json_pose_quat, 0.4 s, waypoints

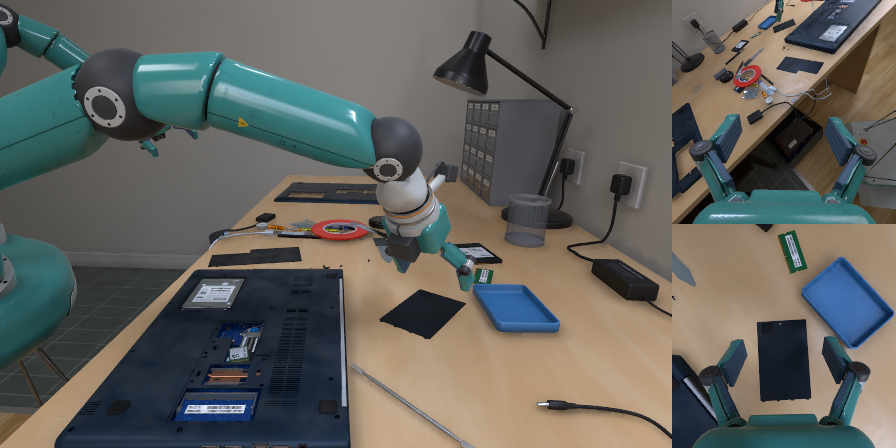R 608 -601 54, 55 8 -83, 16 -99 1, 89. L 497 89 197, 17 -87 -46, -95 -2 -32, 96. Camera 140 -926 300, 62 73 -29, 76 -65 0
{"right": {"position": [0.608, -0.601, 0.054], "rotation": [0.018, -0.953, -0.080, -0.293], "gripper": 0.089}, "left": {"position": [0.497, 0.089, 0.197], "rotation": [0.251, 0.550, -0.653, 0.457], "gripper": 0.096}}

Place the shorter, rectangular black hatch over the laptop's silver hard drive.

{"right": {"position": [0.594, -0.599, 0.048], "rotation": [0.028, -0.959, -0.091, -0.266]}}
